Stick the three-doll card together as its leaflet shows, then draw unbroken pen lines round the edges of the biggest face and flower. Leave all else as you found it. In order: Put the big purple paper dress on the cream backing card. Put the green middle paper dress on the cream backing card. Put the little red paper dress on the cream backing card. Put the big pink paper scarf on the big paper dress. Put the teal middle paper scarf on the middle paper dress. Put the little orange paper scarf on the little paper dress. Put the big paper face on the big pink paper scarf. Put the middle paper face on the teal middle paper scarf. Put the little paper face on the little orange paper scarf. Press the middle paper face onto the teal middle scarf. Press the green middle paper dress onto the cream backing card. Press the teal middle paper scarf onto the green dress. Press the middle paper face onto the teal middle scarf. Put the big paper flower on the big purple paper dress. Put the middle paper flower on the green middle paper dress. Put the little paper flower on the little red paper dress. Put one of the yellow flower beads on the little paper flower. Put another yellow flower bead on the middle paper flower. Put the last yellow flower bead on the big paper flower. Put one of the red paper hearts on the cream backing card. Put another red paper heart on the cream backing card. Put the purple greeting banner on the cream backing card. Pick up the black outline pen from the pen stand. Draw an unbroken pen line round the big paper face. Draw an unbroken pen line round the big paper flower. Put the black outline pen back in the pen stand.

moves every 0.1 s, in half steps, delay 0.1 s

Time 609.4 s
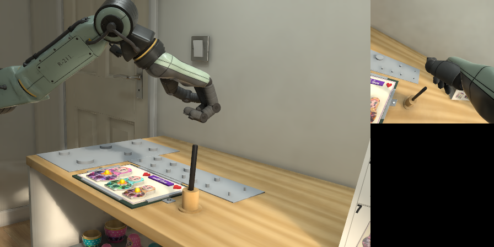C510 R502537459514599502592486536000t564603592i528563611m507566618r485558610e396523467

Ri500502505m500510507r500509508
Ri500501505m500510507r500509507
Ri500501504m499511506r500510507
Ri500501504m499512506r500511506
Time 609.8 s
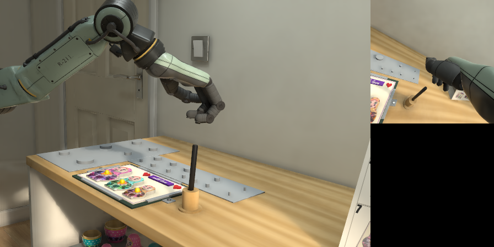C510 R502537459514599502592486536000t564603592i528566618m507578628r485570621e396523467

Ri500502504m500512505r500511506
Ri500502504m500513505r500512505
Ri500502504m500512504r500511504
Ri500502504m500509504r500509504
